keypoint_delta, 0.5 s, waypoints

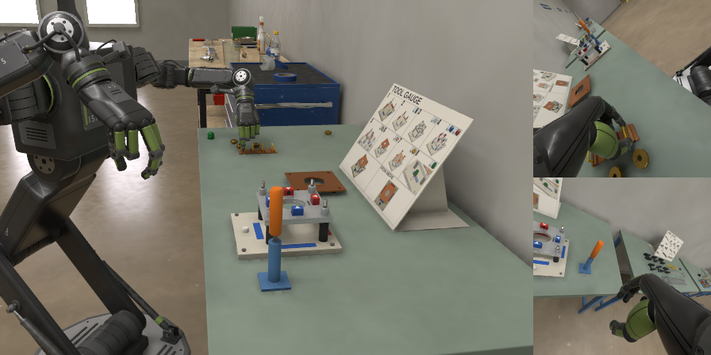R -209 271 711, 0 100 0, 90 0 -44, 41, tips 15 19 124, 24 75 125, 6 75 126, -10 40 66, -21 39 60. L -72 486 1502, 0 100 0, -15 -1 99, 10, tips 15 -29 124, 15 -64 125, 7 -44 70, -10 -41 62, -22 -40 56. Base. Camera 517, 1 37 93, 100 -2 0

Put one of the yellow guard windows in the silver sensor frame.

R500500500496500503504500499t500500500i500500500m499501500r500500500l500500500 L507462459502500489499500509t500497499i500502499m500500500r500500500l500500500 B500500500
